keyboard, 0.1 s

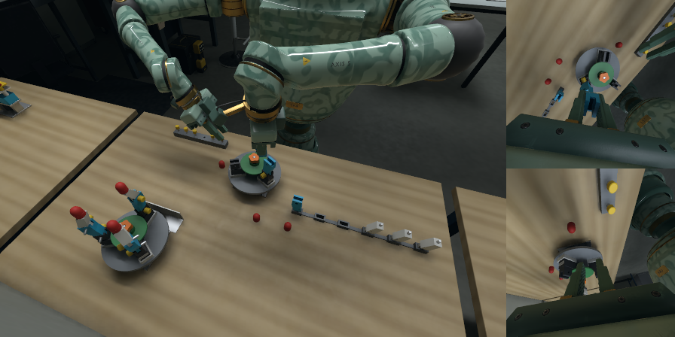R -105 484 520, 54 83 -12, 30 -5 95, 21. L 11 398 383, -1 98 18, -6 -18 98, 20. Base. Camera 615, -1 79 62, 100 2 0

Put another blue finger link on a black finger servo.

R> a4 f9 w16 k1 q7 l5 L> a15 f6 w7 i1 q2 x20
